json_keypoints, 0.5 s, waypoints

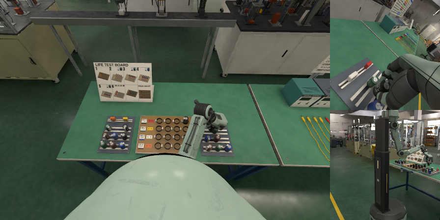R 533 -294 138, 0 0 -100, 19 -98 0, 25, tips 20 33 148, 31 77 149, 7 77 149, -13 52 67. Base. Head 0 55. Camera 102 0 928, 57 0 -82, 0 -100 0
{"arm": {"points": [533.0, -294.4, 257.9, 528.2, -272.2, 137.9, 537.0, -316.6, 137.9], "thumb": [19.6, 32.9, 148.0], "index": [31.3, 77.3, 149.4], "middle": [7.1, 77.3, 149.4], "ring": [-13.3, 51.8, 67.1]}, "base": [0.0, 0.0, 0.000], "head": [0.000, 0.960]}

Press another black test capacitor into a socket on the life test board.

{"arm": {"points": [553.7, -238.7, 258.2, 542.4, -227.2, 138.3, 563.8, -249.3, 138.1], "thumb": [21.9, 60.8, 138.9], "index": [28.3, 61.3, 144.4], "middle": [6.9, 64.0, 144.2], "ring": [-13.3, 51.8, 67.0]}}
